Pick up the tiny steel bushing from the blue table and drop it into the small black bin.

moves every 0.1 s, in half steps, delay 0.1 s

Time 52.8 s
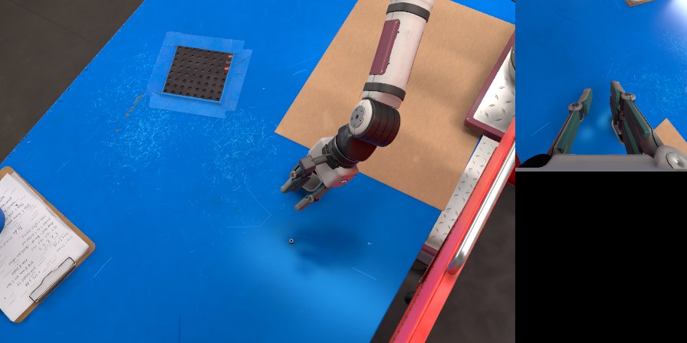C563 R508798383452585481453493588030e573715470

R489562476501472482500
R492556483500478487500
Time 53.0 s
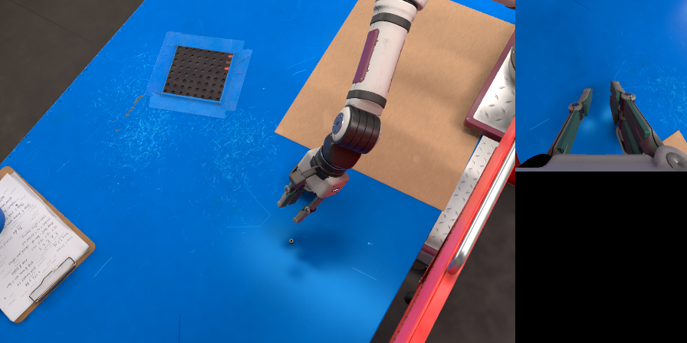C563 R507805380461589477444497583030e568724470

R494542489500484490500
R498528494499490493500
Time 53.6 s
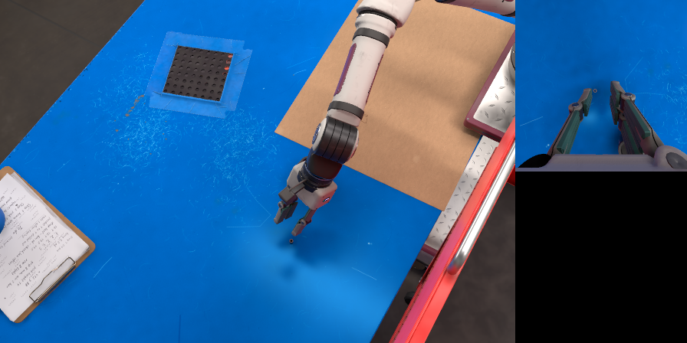C563 R505813378468591474437500577030e564732469

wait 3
R504492502
hold
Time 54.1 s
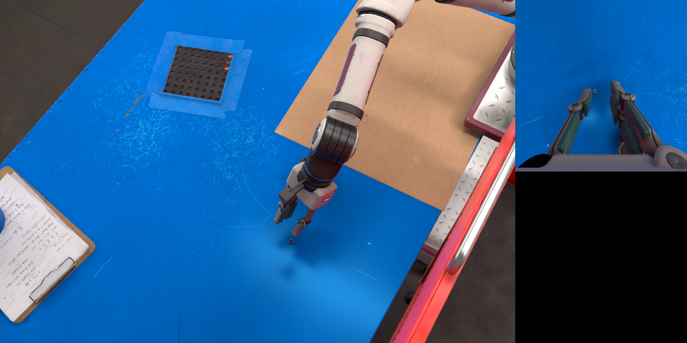C563 R505813378468591474437500577030e564731469

hold
R503494500
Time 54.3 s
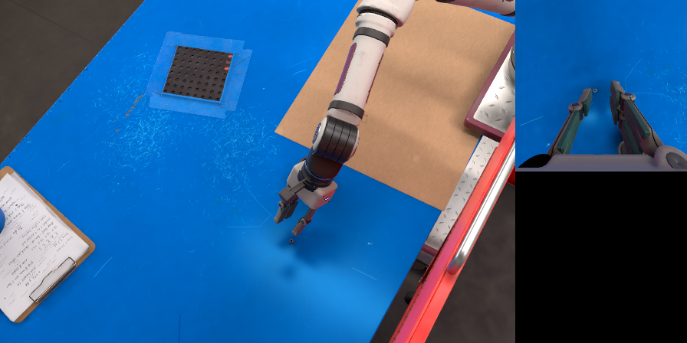C563 R506813378468591474437500577030e564731469

hold
R503496500
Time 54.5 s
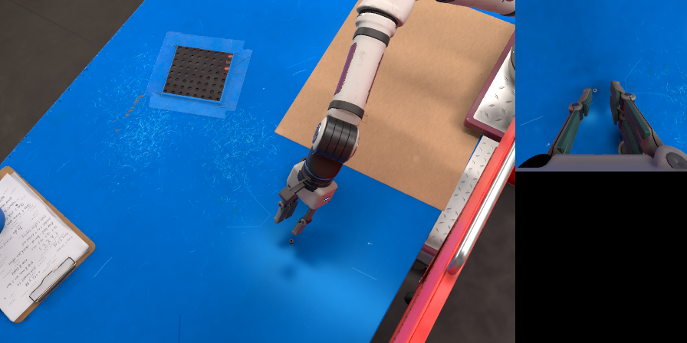C563 R506812378468591474437500577030e564731469

R505506496
R505516491e494516492
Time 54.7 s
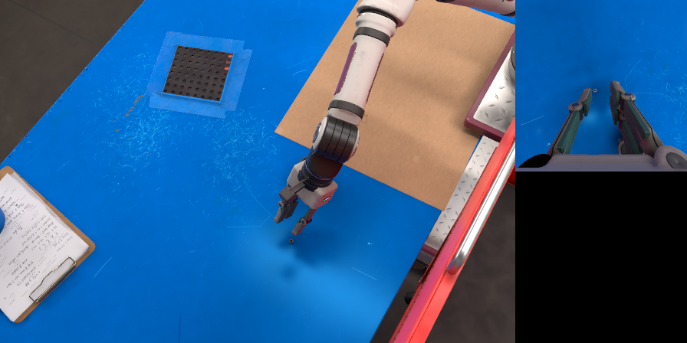C563 R506813378468591474437500577030e564732469

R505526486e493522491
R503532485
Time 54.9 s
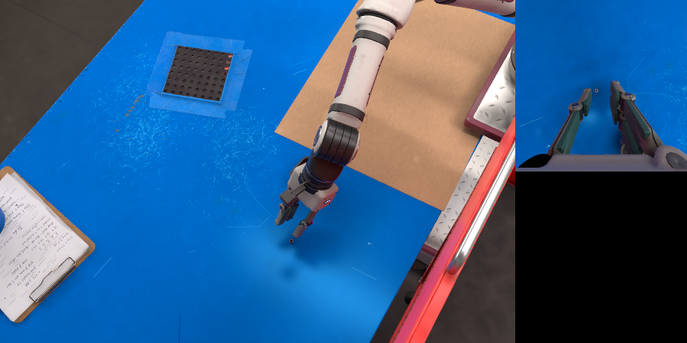C563 R506815377468591474437500577030e563734468

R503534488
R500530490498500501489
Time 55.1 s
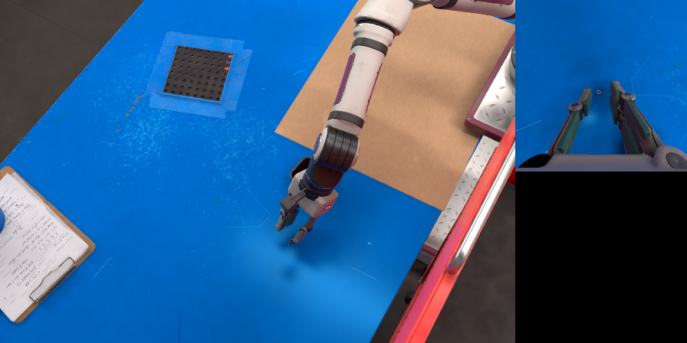C563 R506820375468591474437500577030e562736466

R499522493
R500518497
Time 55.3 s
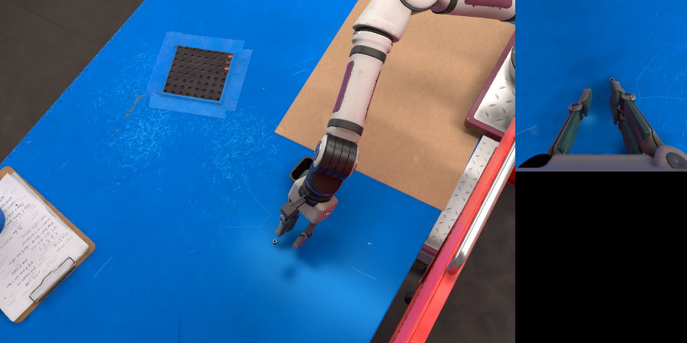C563 R506823374468591473437500577026e562738465

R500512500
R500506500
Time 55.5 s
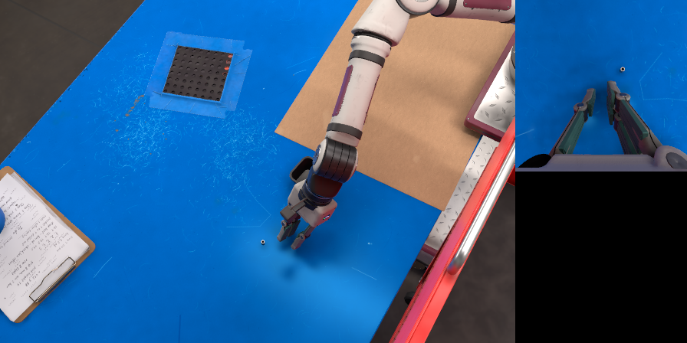C563 R506826374468591473437500577019e561739465

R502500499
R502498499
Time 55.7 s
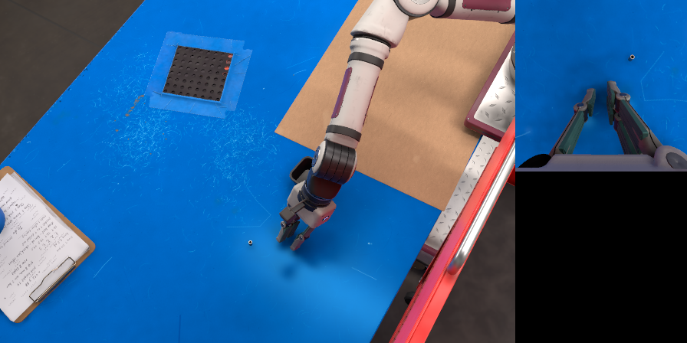C563 R506827373468591473437500577019e561740464

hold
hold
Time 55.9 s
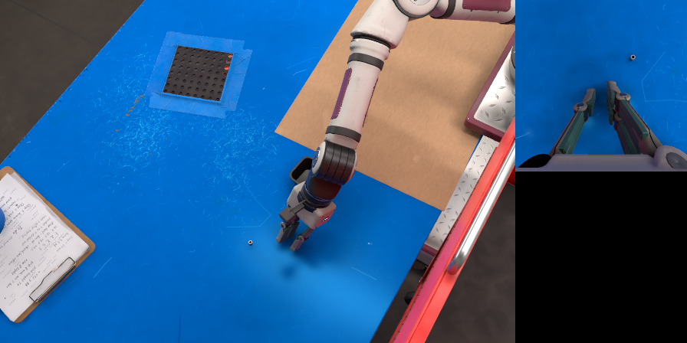C563 R505827373468591473437500577019e561740464

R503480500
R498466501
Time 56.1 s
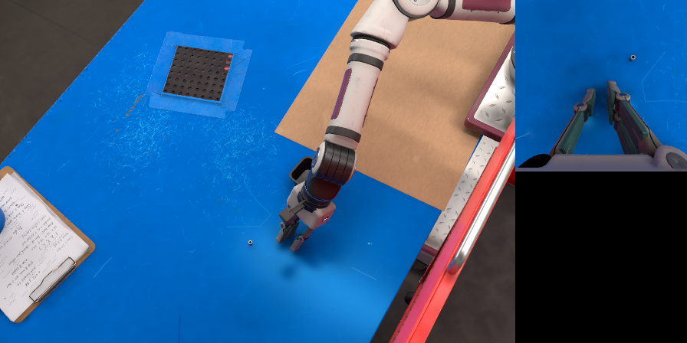C563 R505826373468591473437500577019e562739464

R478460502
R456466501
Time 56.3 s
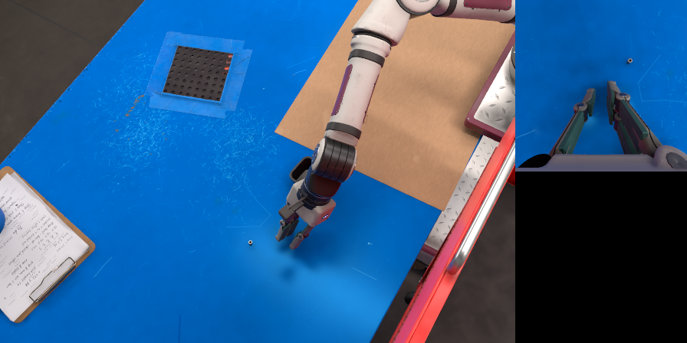C563 R503821373468591473437500577019e562739464

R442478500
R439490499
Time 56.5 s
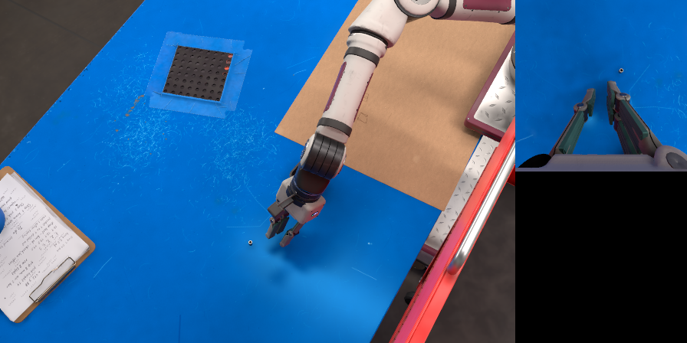C563 R497819373468591473437500577019e561742463

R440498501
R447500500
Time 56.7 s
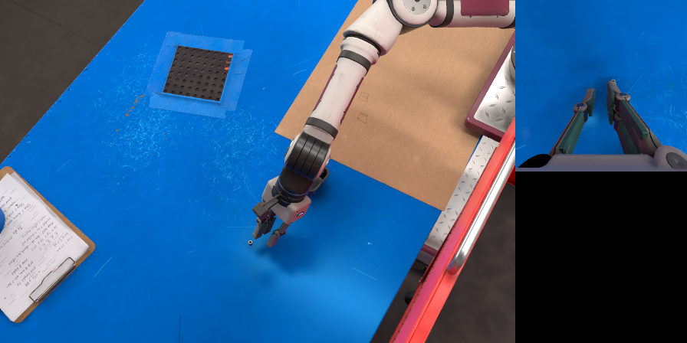C563 R490819373468591473437500577019e560746460

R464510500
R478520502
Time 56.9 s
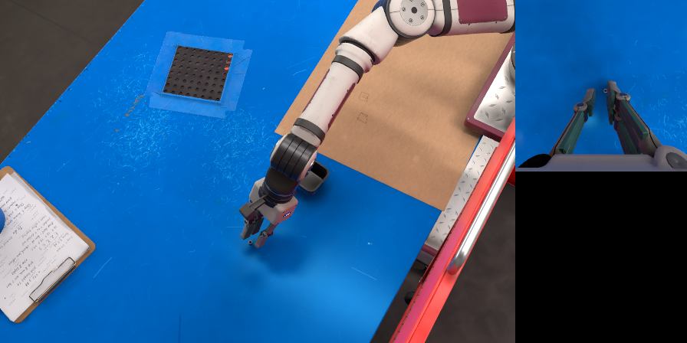C563 R485821373468591473437501577019e560750457

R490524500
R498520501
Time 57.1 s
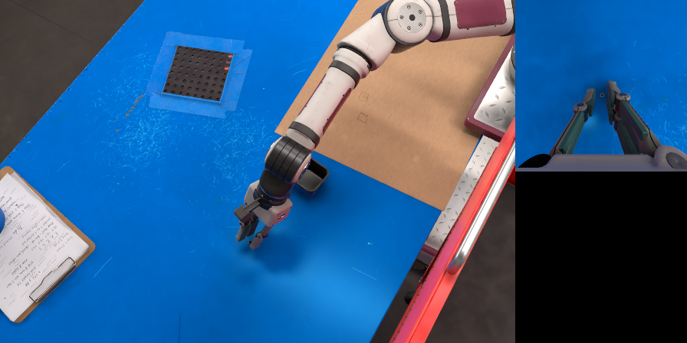C563 R484824373468591473437500577019e559753456

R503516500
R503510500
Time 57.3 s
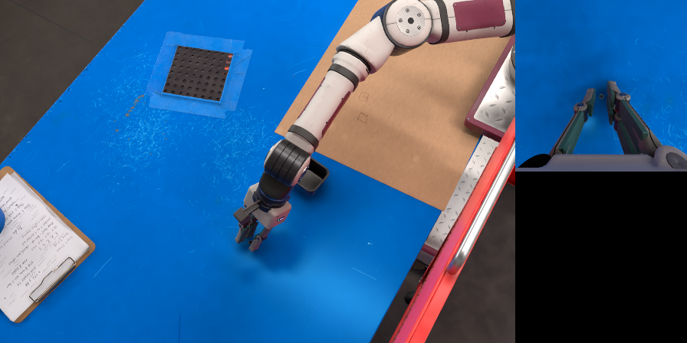C563 R484826373468591473437500577019e559754456

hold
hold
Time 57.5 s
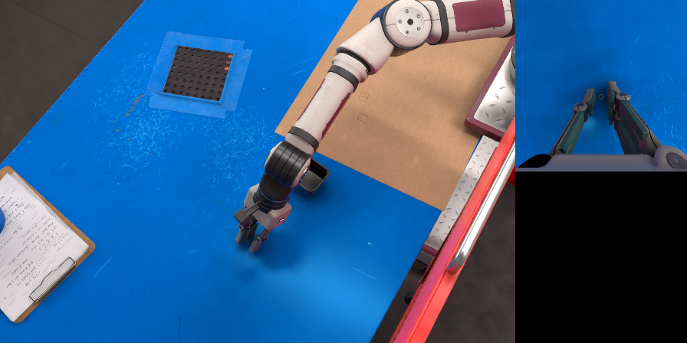C563 R484827373468591473437500577019e559754456

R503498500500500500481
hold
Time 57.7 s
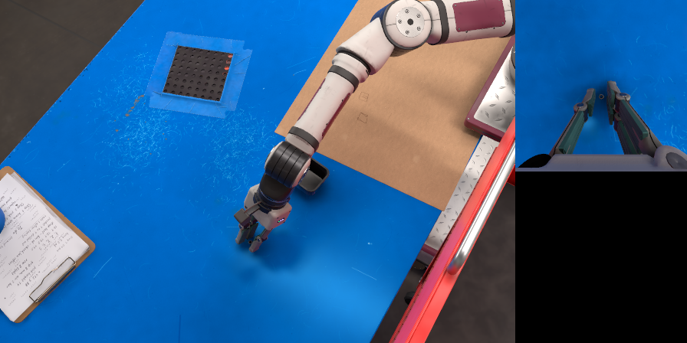C563 R484827373468591474437500577015e559754456

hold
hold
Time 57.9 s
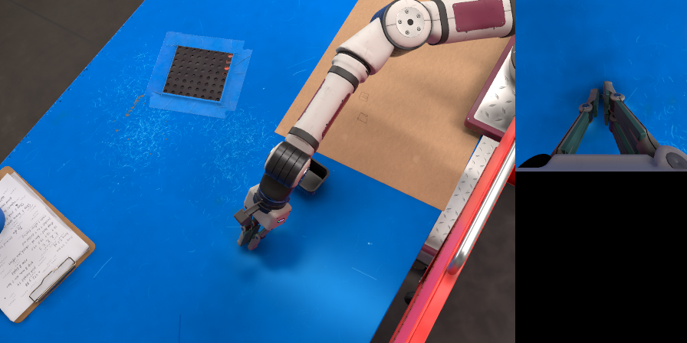C563 R484827373468591474437500577007e559754456

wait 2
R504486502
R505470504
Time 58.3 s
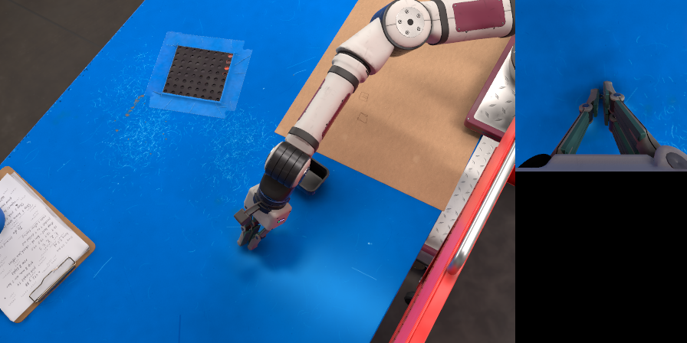C563 R484827373468591474437500577007e559753456

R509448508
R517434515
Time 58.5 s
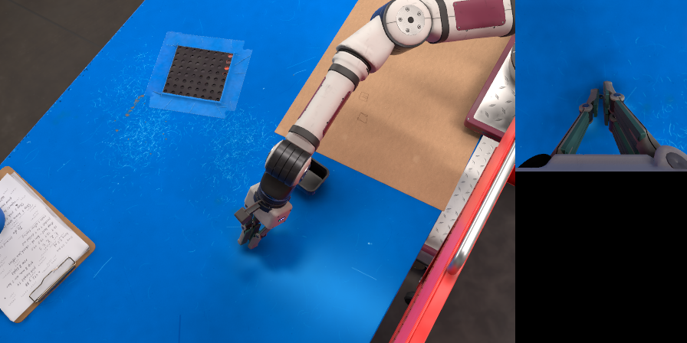C563 R484823373468591473437500577007e560750457

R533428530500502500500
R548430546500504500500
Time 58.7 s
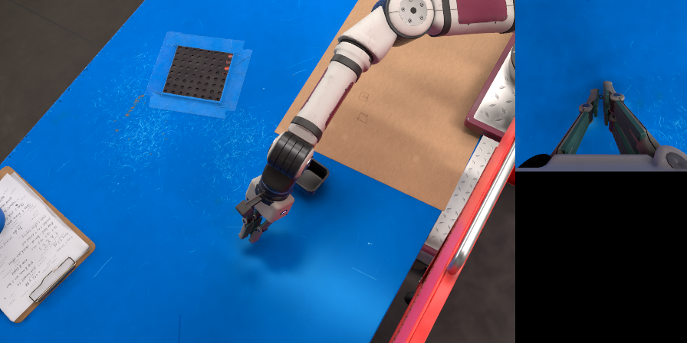C563 R486816375467591473437500578007e561743462

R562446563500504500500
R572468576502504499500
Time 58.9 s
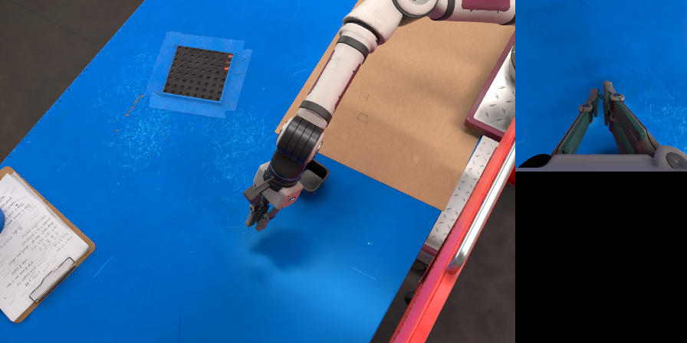C563 R492809381466590474438500579007e563734471

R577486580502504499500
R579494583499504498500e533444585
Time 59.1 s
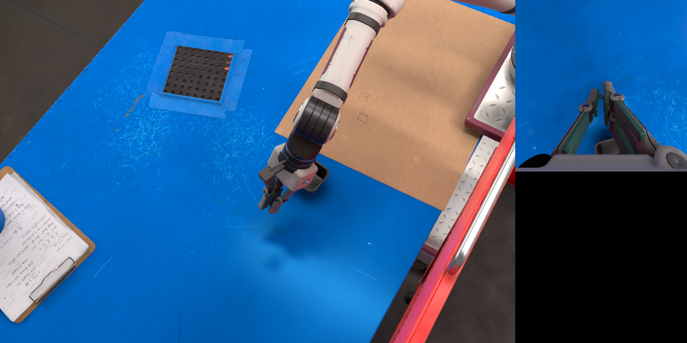C563 R500807390465590475440499580007e567726480

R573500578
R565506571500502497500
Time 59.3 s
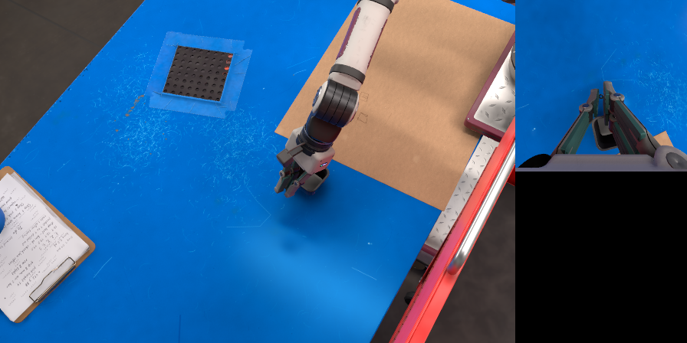C563 R508807399465590475441500581007e571721489

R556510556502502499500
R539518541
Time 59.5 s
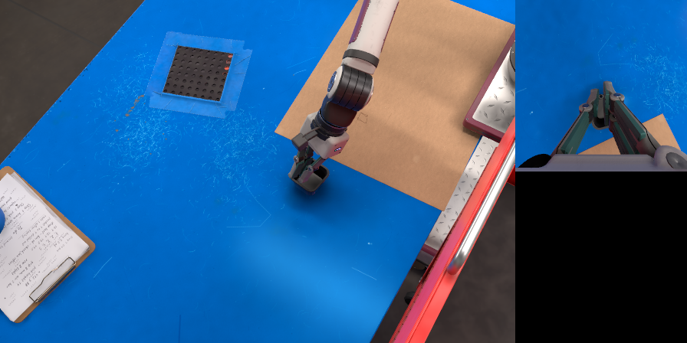C563 R515808406465590475441500581007e574716494

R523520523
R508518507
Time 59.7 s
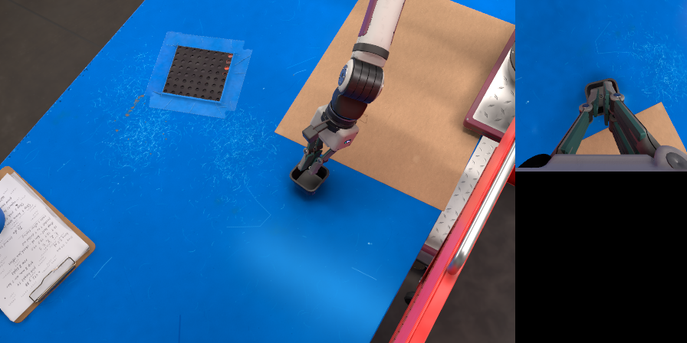C563 R518810410465590475442499581007e575715496

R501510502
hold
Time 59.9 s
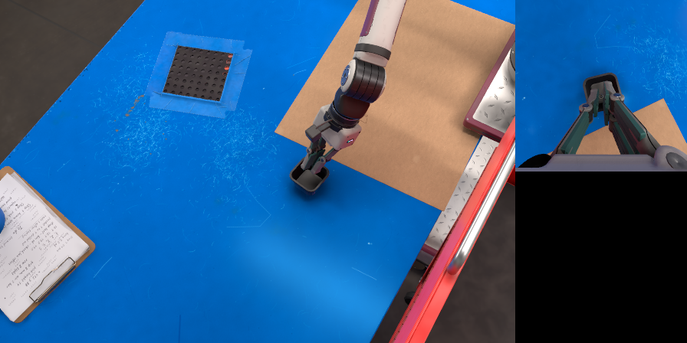C563 R518812410465591476442499581007e575716495

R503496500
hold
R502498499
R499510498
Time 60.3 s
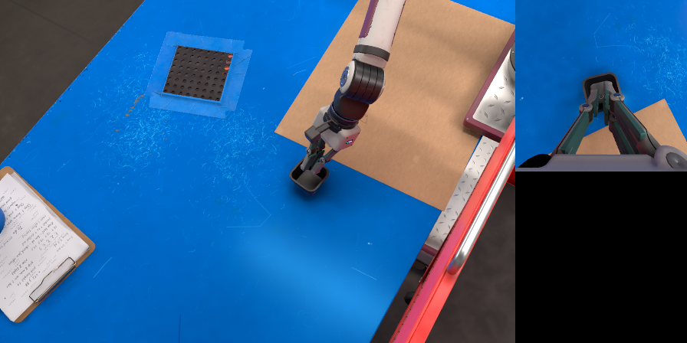C563 R518813410465591476442500581007e575716495

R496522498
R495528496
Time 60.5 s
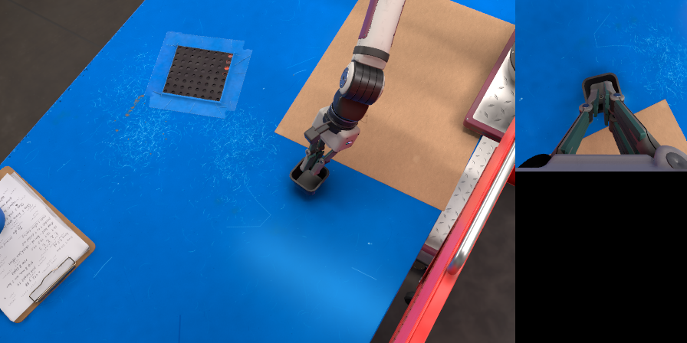C563 R518815410465591476442500581007e573718495

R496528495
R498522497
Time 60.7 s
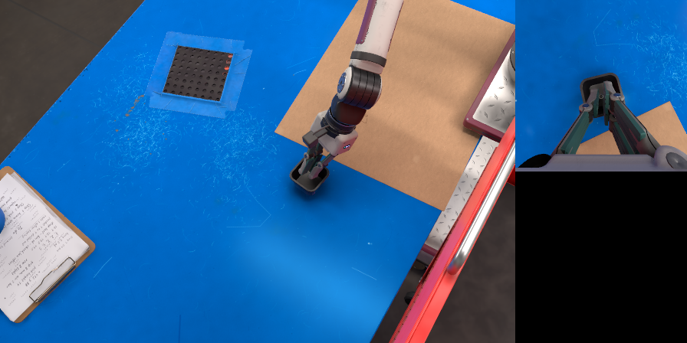C563 R517818409466591476442500581007e572720493

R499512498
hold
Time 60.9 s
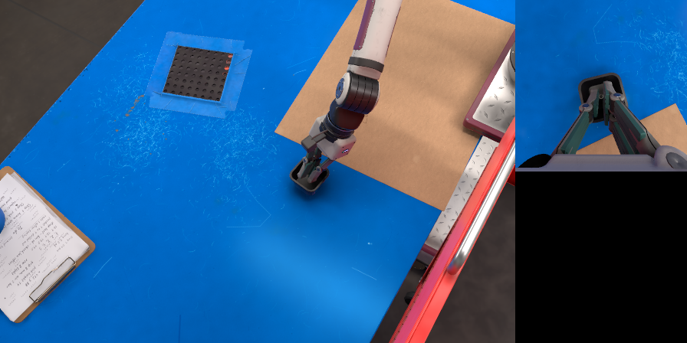C563 R516821409465591476442500581007e571721493

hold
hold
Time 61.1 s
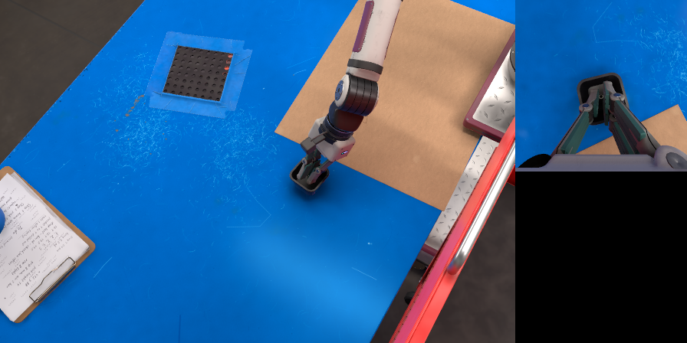C563 R516821409465591476442500581007e571721493

R500496500500502500514
R500496500500502500507e495506504
R503496500
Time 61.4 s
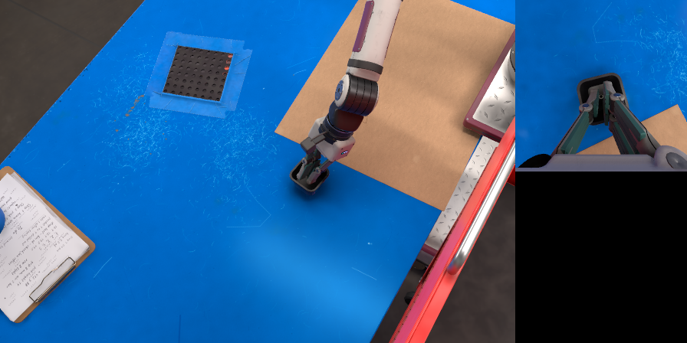C563 R516821409465591476442500582014e571722493

hold
hold
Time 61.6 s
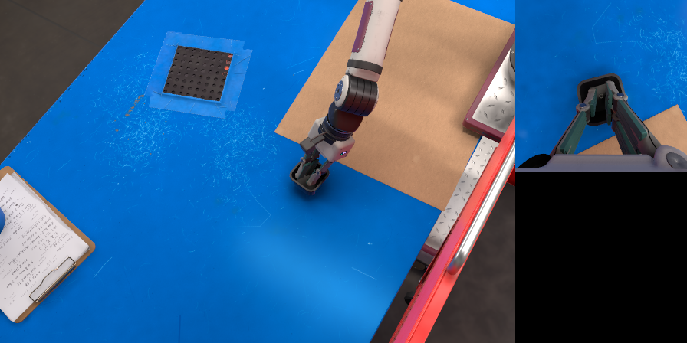C563 R516821409465591476442500582014e570722493

hold
R504490502
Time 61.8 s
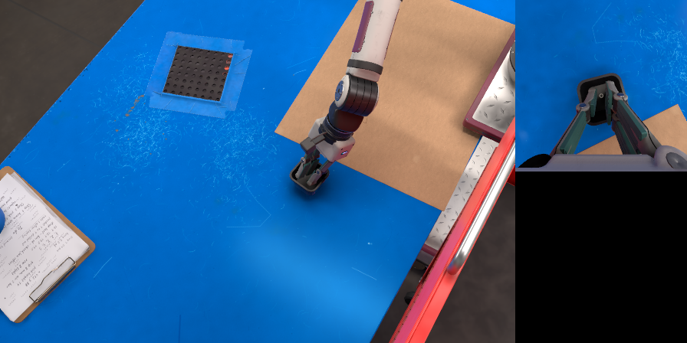C563 R516821409465591476442500582014e570722493

R505476504
R509456505
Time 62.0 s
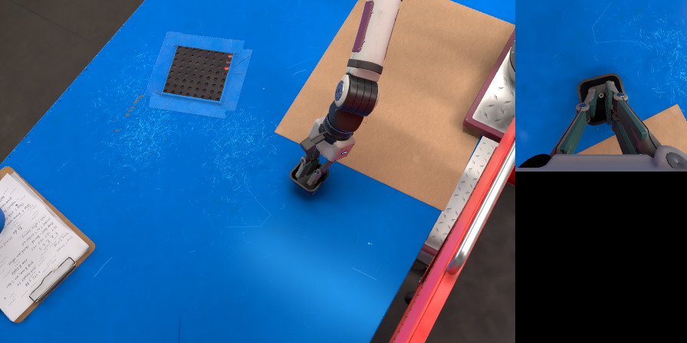C563 R516820409465591476442500582014e571721494

R515434509
R517418509
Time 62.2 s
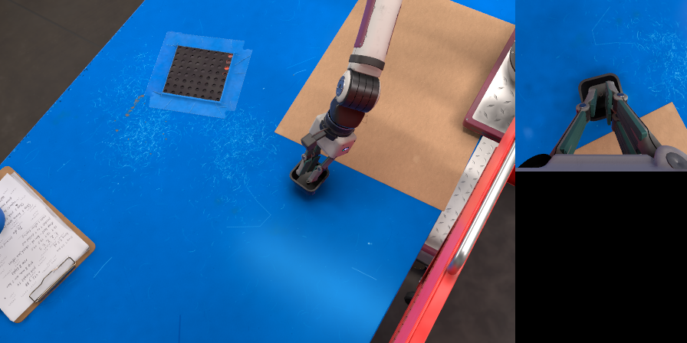C563 R517815410465591476442500582014e574717495

R519416511
R516420511500500500540
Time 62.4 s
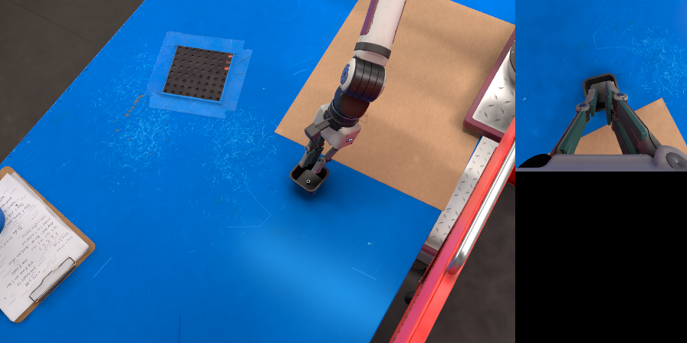C563 R519806411465590476442499582014e579712497

R513434507500500500540
R511452504500500500540
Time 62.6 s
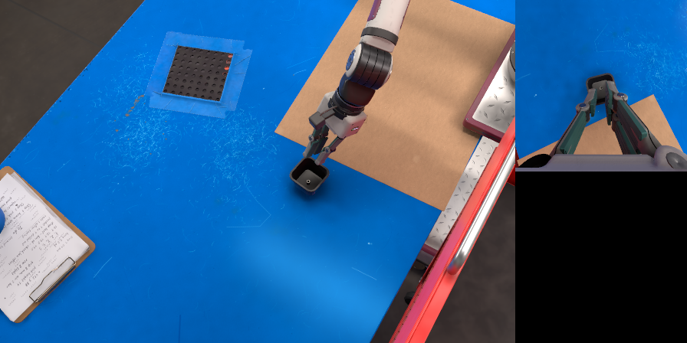C563 R520798412465590476442499582027e582708499

R508466504500500500532
R505478504
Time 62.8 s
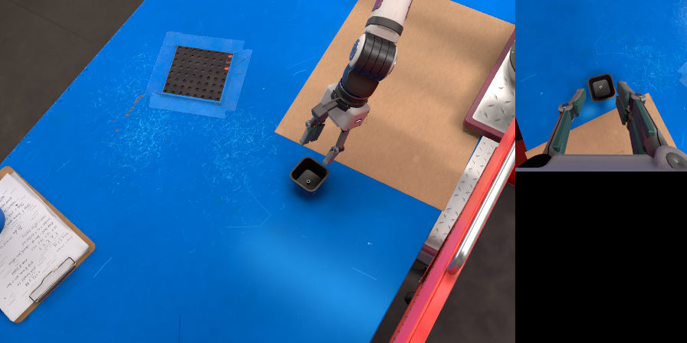C563 R521794412465590476442499582062e584707500

hold
hold
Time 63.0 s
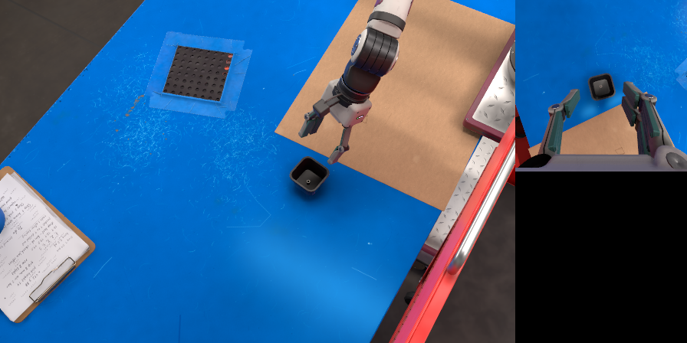C563 R522792413465590476442499582070e584706500

hold
hold
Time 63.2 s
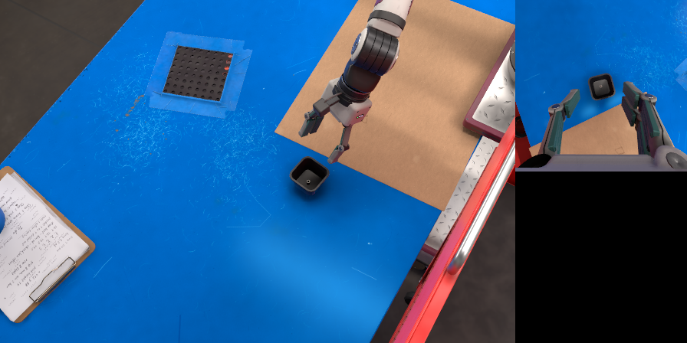C563 R522792413465590476442500582070e584706500

hold
hold
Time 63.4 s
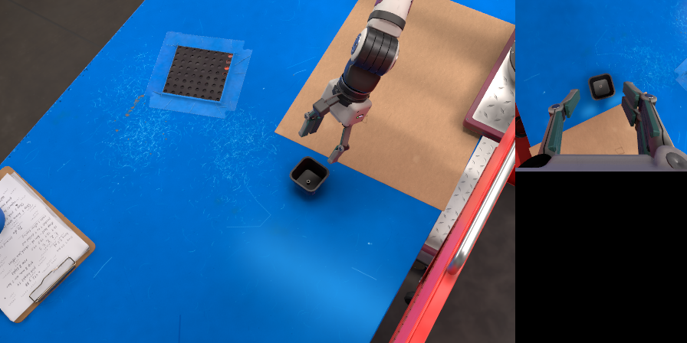C563 R522792413465590476442500582070e584706500

hold
hold
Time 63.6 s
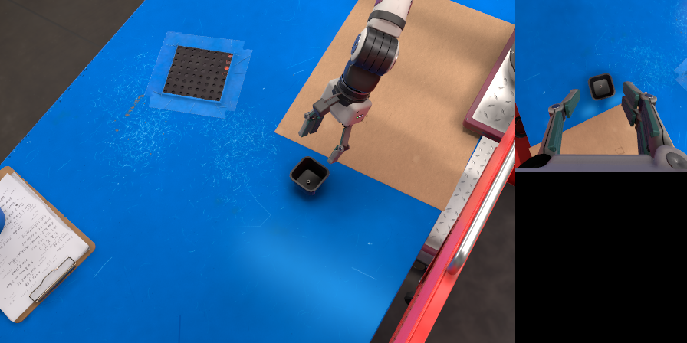C563 R522792413465590476442500582070e584706500

hold
hold
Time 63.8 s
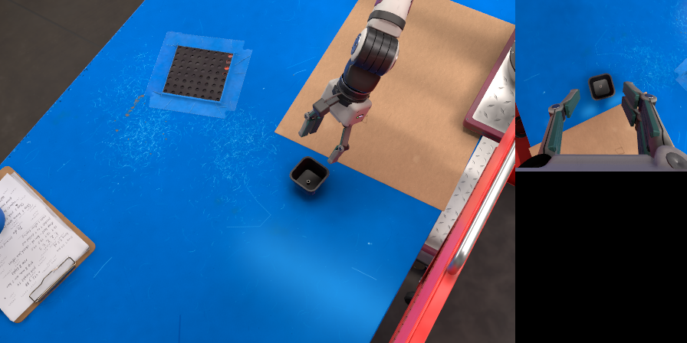C563 R522792413465590476442500582070e584706500

done
